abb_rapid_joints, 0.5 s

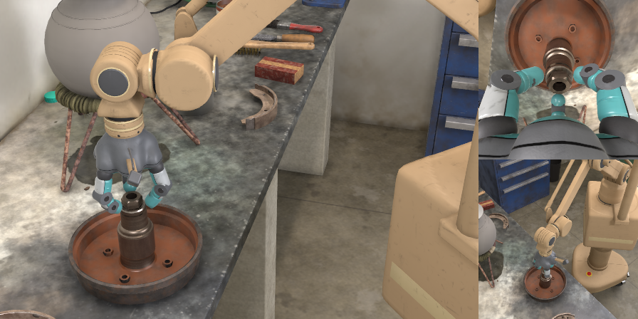R joints -57 54 133 1 90 12, 373 542 146, -2 1 -100, 71 71 -1, 46, tips 0 -32 119, 29 17 119, -29 17 120. Torso joints 105. Camera -555 849 838, 74 -40 -55, -48 -87 -1
MoveAbsJ [-57.4,54.3,132.9,1.0,90.2,12.3], vmax, fine, tool0;
g_MoveTo 45.9;
Set_thumb [0.0,-32.4,119.1];
Set_index [29.2,16.9,119.3];
Set_middle [-29.2,16.9,119.6];
Set_torso [105.0];

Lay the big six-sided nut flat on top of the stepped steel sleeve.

MoveAbsJ [-57.3,46.5,129.5,1.2,86.1,12.2], vmax, fine, tool0;
g_MoveTo 67.9;
Set_thumb [0.0,-45.9,119.1];
Set_index [40.2,23.0,119.3];
Set_middle [-40.2,23.0,119.6];
